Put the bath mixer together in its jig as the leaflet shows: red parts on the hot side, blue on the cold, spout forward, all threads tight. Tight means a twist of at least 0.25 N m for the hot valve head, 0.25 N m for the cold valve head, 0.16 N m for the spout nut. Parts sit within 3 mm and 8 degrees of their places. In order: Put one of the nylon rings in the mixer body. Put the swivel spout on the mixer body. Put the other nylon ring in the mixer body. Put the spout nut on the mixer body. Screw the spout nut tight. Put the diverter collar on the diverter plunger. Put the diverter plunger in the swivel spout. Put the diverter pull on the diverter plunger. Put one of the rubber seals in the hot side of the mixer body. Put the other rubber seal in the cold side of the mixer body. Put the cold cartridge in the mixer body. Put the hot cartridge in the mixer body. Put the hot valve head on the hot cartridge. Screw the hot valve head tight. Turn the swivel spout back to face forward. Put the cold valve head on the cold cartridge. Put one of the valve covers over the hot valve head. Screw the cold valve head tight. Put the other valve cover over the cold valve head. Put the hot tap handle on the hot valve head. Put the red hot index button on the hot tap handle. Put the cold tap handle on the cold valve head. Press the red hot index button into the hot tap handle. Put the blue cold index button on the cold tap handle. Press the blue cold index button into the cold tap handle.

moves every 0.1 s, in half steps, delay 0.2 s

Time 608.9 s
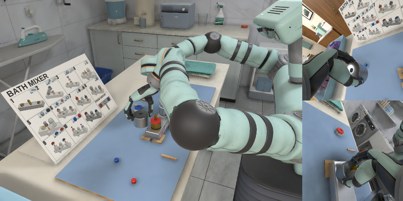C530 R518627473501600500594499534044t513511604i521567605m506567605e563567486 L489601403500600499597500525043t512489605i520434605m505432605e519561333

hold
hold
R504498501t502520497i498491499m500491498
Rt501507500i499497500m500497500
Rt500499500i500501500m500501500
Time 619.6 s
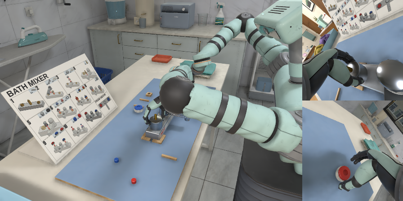C530 R547632517500600500483500599065t513500605i520578605m506579605e610555527 L501627434500600499592500539042t511488604i520435605m505432605e515566370

L501492496
L503492497
L503492497
hold
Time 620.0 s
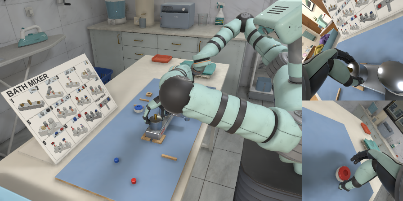C530 R547632517500600500483500599065t513500605i520578605m506579605e610555527 L501627434500600499592500539042t512488604i520435605m505432605e515565370

hold
hold
L502500499t503476495m500512498
L502504499t502482497i499508499m500509499
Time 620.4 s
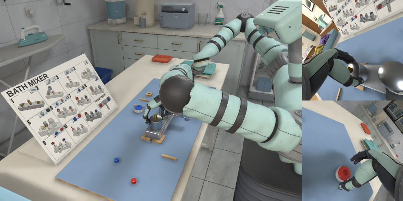C530 R547632517500600500483500599065t513500605i520578605m506579605e610555527 L501626434500600499592500539042t512488604i520435605m505432605e515565370

Lt501494500i500503500m500503500
Lt499501500i500499500m500500499
Lt499501500i500499500m500499500
Lt500501500i500498500m500498500
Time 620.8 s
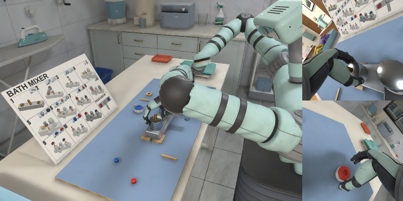C530 R547632517500600500483500599065t513500605i520578605m506579605e610555527 L501627434500600499592500539044t512489605i520434605m505431605e515565370

Lt500502500i500498500m500498500
Lt500506500i500494500m500495500
Lt500508500i500491500m500493500
Lt501506500m500495500
Lm500498500
Lt501500500
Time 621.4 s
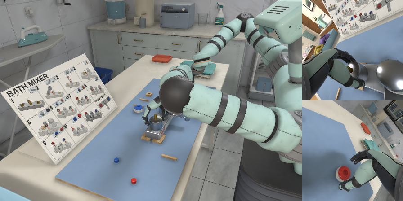C530 R547632517500600500483500599065t513500605i520578605m506579605e610555527 L501627434500600499592500539057t512496605i520427605m505425605e515565370

hold
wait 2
L503474497e499498496
L501452496
L500450492
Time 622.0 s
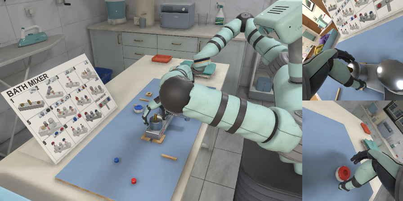C530 R547632517500600500483500599065t513500605i520578605m506579605e610555527 L501625434500600499592500539062t513498605i520423605m505423605e515565369

L500454487t500499500i500503500m500503500
L497466476500502500500i500501500m500501500
L489476466500506500500t500493500i499504500m500503500
L486484456500508500500t500497500i500504500m500504500
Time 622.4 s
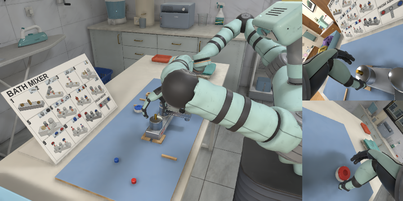C530 R547632517500600500483500599065t513500605i520578605m506579605e610556527 L501617432500600499592500539060t513498605i520425605m505425605e517560367

R501498498t500502500i500498500m500497500 L485490445500506500500t500497500i500505500m500505500
R501510498t500504500m499498500 L484496433500508500500t500497500i500504500m500504500
R503522497t500502500i500498500 L483500424500510500500i500504500m500505500e495526419
R503528497m500499500 L480506419498510499500t500497500m500503500
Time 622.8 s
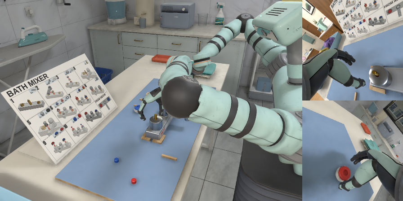C530 R547633517500600500483500599062t513502605i520577605m506577605e610556527 L497614419500600500595500532051t513493605i520430605m505430605e516560352

R503528497t500505500i499496500m500496500 L479512415498508499500t500497500i500504500m500504500
R502518499t500502500i500497500m500498500 L477514416500508500500t500496500
Rt500504500i500495500m500495500 L476510418500510500500t500496500i500504500m500504500
Rt500504500i500495500m500495500 L477512416500510500500t500496500
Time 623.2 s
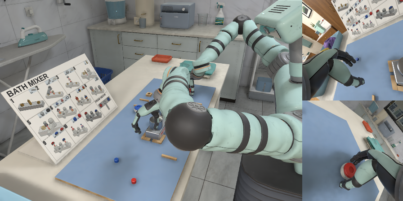C530 R548639517500600500483500599057t513505605i520574605m505574605e607558527 L493616403500600499596500526044t513490605i520434605m505434605e517565336

Rt500504500i500495500m500495500 L479516415500510500500
Rt500504500i500495500m500495500 L480520419498510499500t500492499i500504499m500504499
Rt500504500i500495500m500495500 L480524425498508499500t500497500i500502500m500502500
Rt500504500i500495500m500495500 L484532441500508500500t500495499i500503500m500503500
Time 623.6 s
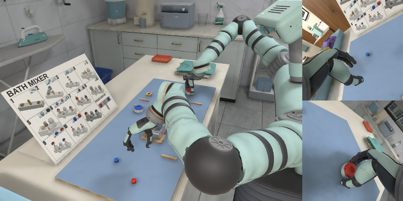C530 R547639517500600500483500599047t513509605i520568605m505569605e607558527 L487620385500600500598500518036t513486605i520437605m505437605e524570317

Rt500504500i500495500m500495500 L490538457500508500500t500501500i500499500m500499500
Rt500504500i500495500m500495500 L495540474i500499500m500499500
Rt500499500i500498500m500499500 L500538485
Rt500506499i500498499m500498499 L502534494
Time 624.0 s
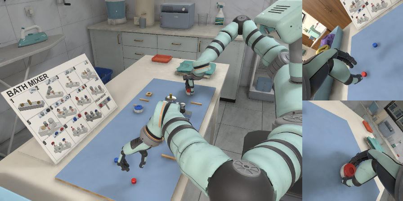C530 R547639517500600500483500599037t513513605i520562605m505563605e607558527 L484630372500600499599500512031t513482604i520439605m505439605e532573305

Rt501513498i499496499m500495498 L502528501
Rt501518497i499493499m500493498 L502514501
Rt501516497
Rt501517497i499491499m500491498
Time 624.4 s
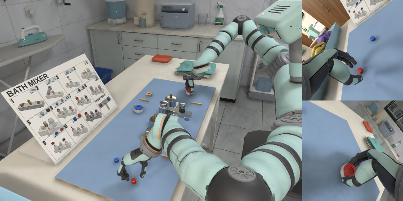C530 R547639517500600500483500599036t513514604i520562605m505563605e607558527 L484636372500600499599500512032t513483604i520438605m505438605e532575305

Ri499491498
L502498501
hold
R502498501 L502496501500502500500
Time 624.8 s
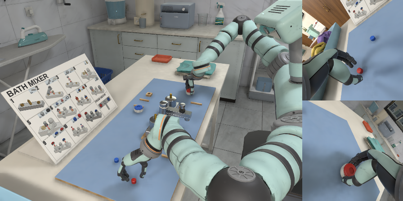C530 R547639517500600500483500599035t513514604i520561605m506562605e607558527 L484636372500600499599500512032t513483604i520438605m505438605e532575305

hold
hold
hold
L502504501t500499500
L500512500t500495499i500502500m500502500
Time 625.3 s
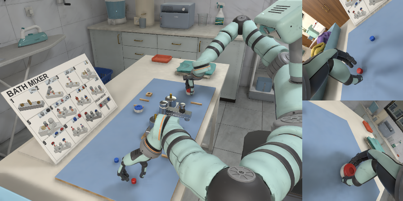C530 R547639517500600500483500599035t513514605i520561605m506562605e607558527 L484636372500600499599500512032t513483604i520438605m505438605e532575305

L498514499t500498500
L498512499t500501500i500499500m500499500
L500506500t500497500i500501500m500501500
Lt500499500i500502500m500502500
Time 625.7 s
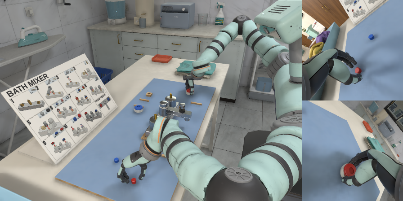C530 R547639517500600500483500599035t513514605i520561605m506562605e607558527 L483639372500600499599500512028t513480604i520440605m505440605e531577305

Li500501500m500501500
Lt500496500i500502500m500502500
Lt500497500i500504500m500504500
Lt500497500
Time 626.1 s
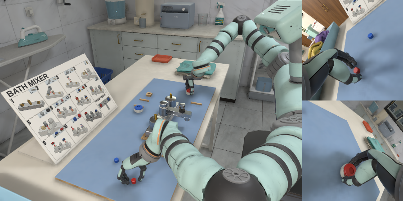C530 R547639517500600500483500599035t513514605i520561605m506562605e607558527 L483640372500600499599500512026t513479604i520441605m505441605e531577305

Lt500497500i500504500m500504500
Li500504500m500504500
Lt499497500i500504500m500504500
Lt499497500i500504500m500504500
